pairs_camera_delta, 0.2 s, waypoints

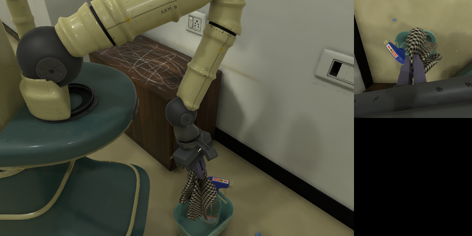R 70 159 773, 27 77 57, -63 59 -50, 5. Camera 973, 0 -78 -63

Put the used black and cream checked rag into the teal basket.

position x=-10 y=+23 z=+33 rotation rx=+5.5 ry=+5.7 rz=+3.3 grip=+2
